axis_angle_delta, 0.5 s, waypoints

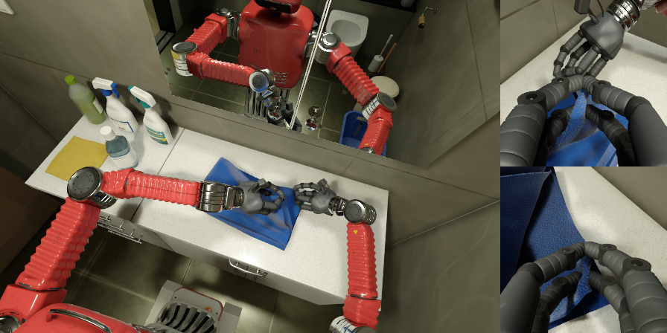R 678 -293 78, 31 72 -61, 88 -47 -10, 0, tips 18 -3 147, 18 6 148, -18 8 148, -18 -8 147. L 583 -223 186, 46 -69 -56, -83 -56 0, 0, tips 18 4 147, 18 -6 148, -18 -9 148, -18 7 148. Camera 257 -206 922, 48 11 -87, 32 -95 5

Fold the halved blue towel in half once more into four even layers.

right position: 0.0 -0.9 -2.6; rotation: -0.52 -0.85 0.00 2.9; gripper: 0.0; thumb: 0.0 2.7 -1.7; index: 0.0 -3.9 -2.8; middle: 0.0 -4.0 -2.8; ring: 0.0 3.8 -2.7
left position: 0.0 0.0 0.0; thumb: 0.0 -2.5 -1.6; index: 0.0 4.0 -2.9; middle: 0.0 4.1 -2.8; ring: 0.0 -3.9 -2.7
